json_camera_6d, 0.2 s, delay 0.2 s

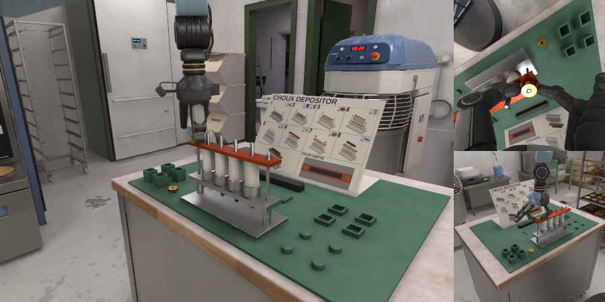R -82 -35 799, 2 94 33, -21 -32 92, 27, tips 0 -27 158, 30 123 158, 0 23 160, -30 124 157. Camera 1277, -2 -96 -28
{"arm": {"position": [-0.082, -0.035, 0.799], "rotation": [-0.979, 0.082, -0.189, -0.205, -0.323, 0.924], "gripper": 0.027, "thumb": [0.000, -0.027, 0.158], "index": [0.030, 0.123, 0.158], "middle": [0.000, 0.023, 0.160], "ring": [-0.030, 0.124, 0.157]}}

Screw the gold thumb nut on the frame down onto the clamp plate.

{"arm": {"position": [-0.081, -0.035, 0.798], "rotation": [-0.853, -0.130, 0.506, 0.520, -0.303, 0.799], "gripper": 0.009, "thumb": [0.000, -0.019, 0.154], "index": [0.030, 0.110, 0.168], "middle": [0.000, 0.011, 0.155], "ring": [-0.030, 0.111, 0.168]}}
